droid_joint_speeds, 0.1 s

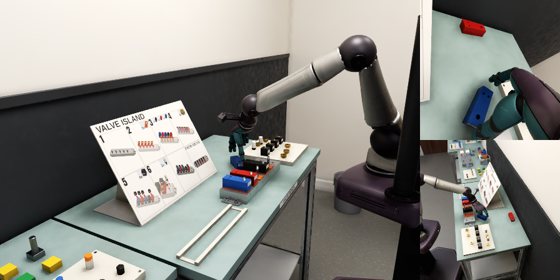R joints -81 36 -49 97 -11 40 71, 486 294 54, 0 0 -100, 93 -37 0, 96, tips 15 -10 124, 24 103 125, 6 103 126, -10 40 66, -21 39 60. Torso joints 549. Base. Camera -401 1072 472, 77 -56 -29, -60 -80 -3

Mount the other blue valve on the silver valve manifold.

[0.04, 0.12, 0.04, 0.06, 0.04, -0.15, 0.05, 0.00, 0.000, 0.000, 0.000, 0.000, 0.000, 0.000, 0.000, 0.000, 0.000, 0.000, 0.000, 0.000, 0.000, 0.000, 0.000, 0.000, 0.000, 0.000, 0.00]
